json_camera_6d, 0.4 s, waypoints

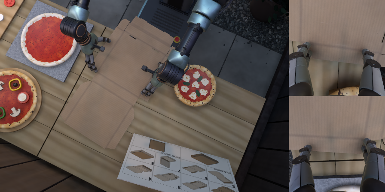R -197 -186 1110, 25 26 93, -43 89 -13, 126, tips 0 -75 145, 12 74 147, -12 73 147. L 36 -76 1090, -24 2 97, 44 -89 13, 126, tips 0 75 146, 12 -74 147, -12 -74 146. Base. Camera 1086, 0 -16 -99
{"right": {"position": [-0.197, -0.186, 1.110], "rotation": [0.864, 0.371, -0.340, -0.434, 0.891, -0.130], "gripper": 0.126, "thumb": [0.000, -0.075, 0.145], "index": [0.012, 0.074, 0.147], "middle": [-0.012, 0.073, 0.147]}, "left": {"position": [0.036, -0.076, 1.090], "rotation": [-0.865, -0.458, -0.204, 0.440, -0.889, 0.128], "gripper": 0.126, "thumb": [0.000, 0.075, 0.146], "index": [0.012, -0.074, 0.147], "middle": [-0.012, -0.074, 0.146]}, "base": [0.000, 0.000, 0.000]}

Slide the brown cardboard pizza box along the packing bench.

{"right": {"position": [-0.199, -0.182, 1.112], "rotation": [0.863, 0.373, -0.340, -0.434, 0.892, -0.123], "gripper": 0.126, "thumb": [0.000, -0.075, 0.146], "index": [0.012, 0.073, 0.146], "middle": [-0.012, 0.071, 0.148]}, "left": {"position": [0.035, -0.072, 1.092], "rotation": [-0.866, -0.456, -0.204, 0.440, -0.890, 0.122], "gripper": 0.126, "thumb": [0.000, 0.075, 0.146], "index": [0.012, -0.074, 0.146], "middle": [-0.012, -0.073, 0.147]}, "base": [-0.014, 0.000, 0.000]}
